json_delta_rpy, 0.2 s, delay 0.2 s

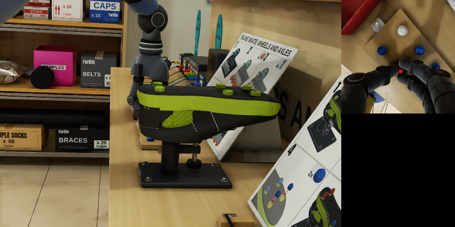R 575 149 37, 0 0 -100, 68 -73 0, 0, tips 0 -12 176, 15 10 178, -15 9 177. Base. Camera 473 -968 359, 14 96 -26, 99 -13 7

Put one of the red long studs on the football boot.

{"arm": {"position": {"x": 0.2, "y": -0.1, "z": 3.3}}}
